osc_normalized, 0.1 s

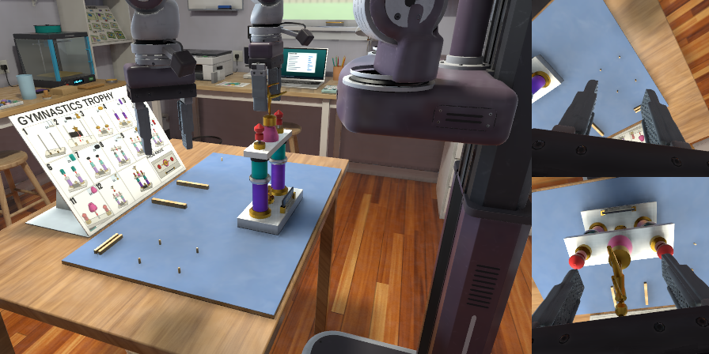R 316 -8 286, -2 0 -100, -3 100 0, 94. L 381 293 275, 0 0 -100, 71 70 0, 53. Base. Camera 40 790 471, 30 -86 -40, -94 -33 0

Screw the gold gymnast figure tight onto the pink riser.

[-0.007, -0.001, 0.006, 0.006, -0.008, 0.121, -1.00, 0.000, 0.000, 0.000, 0.000, 0.000, 0.000, -0.12, 0.000, 0.000, 0.000]
